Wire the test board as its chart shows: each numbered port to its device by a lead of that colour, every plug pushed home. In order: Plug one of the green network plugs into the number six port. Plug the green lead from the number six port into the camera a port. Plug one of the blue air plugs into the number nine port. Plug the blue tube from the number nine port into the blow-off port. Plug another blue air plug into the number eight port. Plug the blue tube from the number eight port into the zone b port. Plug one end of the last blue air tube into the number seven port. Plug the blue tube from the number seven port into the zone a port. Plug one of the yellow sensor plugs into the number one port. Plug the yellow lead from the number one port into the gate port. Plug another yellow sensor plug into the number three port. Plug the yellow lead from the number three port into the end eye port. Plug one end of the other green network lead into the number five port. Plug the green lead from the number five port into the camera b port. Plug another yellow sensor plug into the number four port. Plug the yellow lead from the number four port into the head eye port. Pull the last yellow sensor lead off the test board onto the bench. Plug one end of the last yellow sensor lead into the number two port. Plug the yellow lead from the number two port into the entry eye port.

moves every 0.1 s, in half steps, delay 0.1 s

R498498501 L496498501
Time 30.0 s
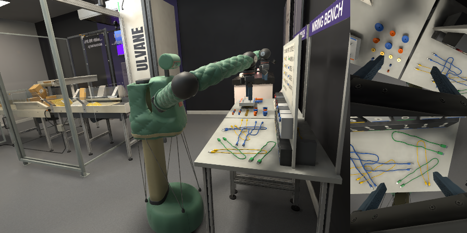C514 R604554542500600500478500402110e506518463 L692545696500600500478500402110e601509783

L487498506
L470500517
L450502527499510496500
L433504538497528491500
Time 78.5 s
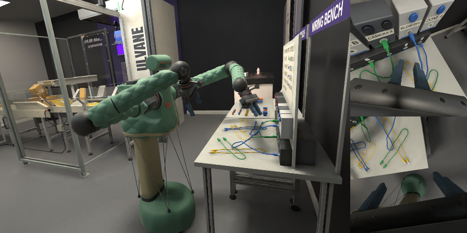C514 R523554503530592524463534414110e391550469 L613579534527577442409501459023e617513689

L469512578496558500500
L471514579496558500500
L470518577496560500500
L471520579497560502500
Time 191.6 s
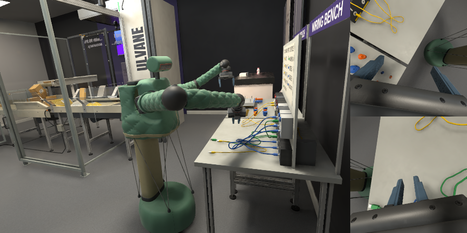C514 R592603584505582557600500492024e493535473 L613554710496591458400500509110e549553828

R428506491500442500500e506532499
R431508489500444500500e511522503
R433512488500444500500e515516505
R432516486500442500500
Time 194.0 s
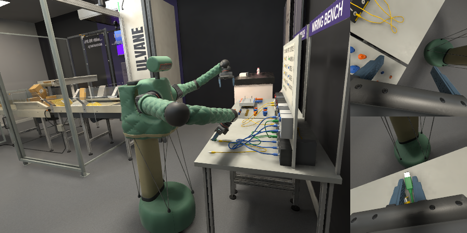C514 R555628576451582530552500585019e496551473 L613554710496591458400500509110e549553828

hold
R497498499500500500481
hold
hold
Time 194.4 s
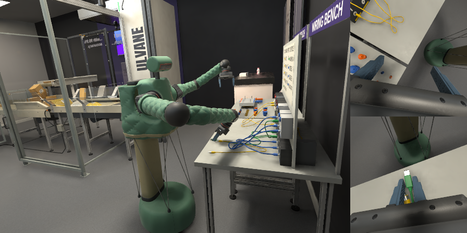C514 R555628576451582530553500585019e496551473 L613554710496591458400500509110e549553828

hold
hold
hold
R502478492
R510458485500502500500
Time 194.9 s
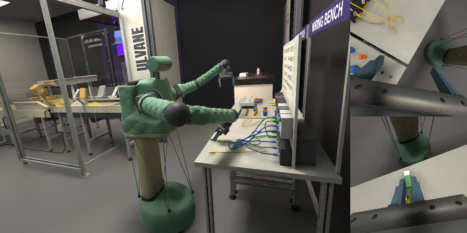C514 R555628576451582530552500585014e496551473 L613554710496591458400500509110e549553828

R518438478500518500500e483474494
R522430478500534500500e468470488
R528422477500546500500e456472484
R535420480500552500500e457474485
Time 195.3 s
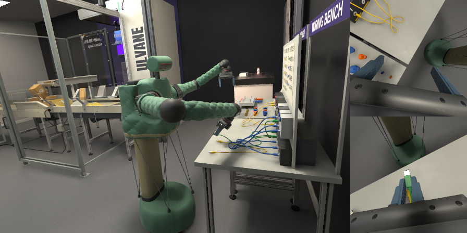C514 R560615572456582538566500575014e491546471 L613554710496591458400500509110e549553828

R540420482500556500500e462470490
R547422485500558500500e468470493
R552424491502558499500e477474497
R558426497502558499500e486472499
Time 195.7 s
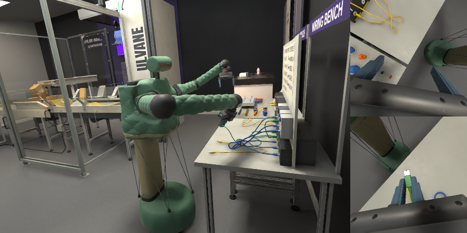C514 R569599568475582551590501543014e481539468 L613554710496591458400500509110e549553828

R562432504502556499500e498470504
R570436510500556500500e512466509
R575446522500558500500e524464514
R575456531500558500500e534460520
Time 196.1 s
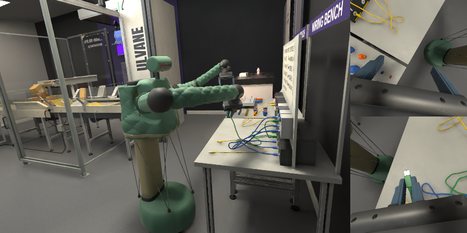C514 R585584571500582558600501498014e480530469 L613554710496591458400500509110e549553828

R575464535501556497500e539456524
R577468541501556497500e547448530
R576474544499558498500e554440538
R575480547500558500500e562430548
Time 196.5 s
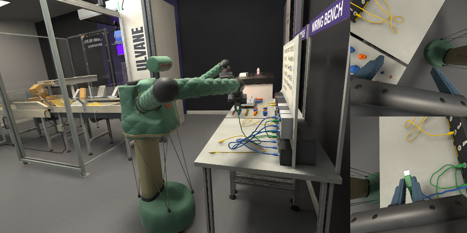C514 R600579578521581554593501463014e485522473 L613554710496591458400500509110e549553828

R574486548500558500500
R574488548499558498500
R571492547499556498500e574404584
R572494549499558498500
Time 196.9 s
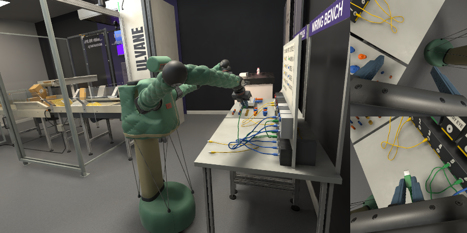C514 R616576588541582541570501429014e497506484 L613554710496591458400500509110e549553828

R571498547499558498500
R571502547499558498500
R569504544497556499500e585428629
R568508542498556501500e587444632
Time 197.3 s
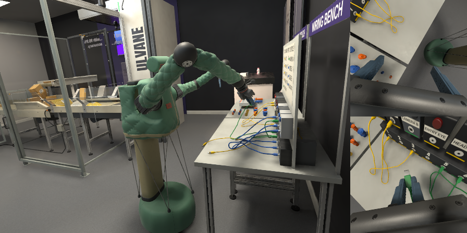C514 R631576598554581522536501407014e512485505 L613554710496591458400500509110e549553828

R571510540499558498500
R569516536499558498500
R572522533497560499500e592502627
R570526529498558501500
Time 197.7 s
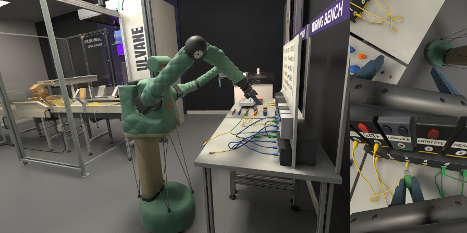C514 R647579606558581498495501400014e527475530 L613554710496591458400500509110e549553828

R564528523499552498500e587552584
R558532517499544498500e582570563
R550532511500526500500
R539522508500510500500
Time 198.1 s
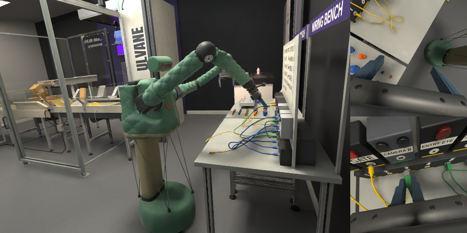C514 R660586611554581478462500408014e543482548 L613554710496591458400500509110e549553828

R519510505
R504500502499500498500
hold
hold
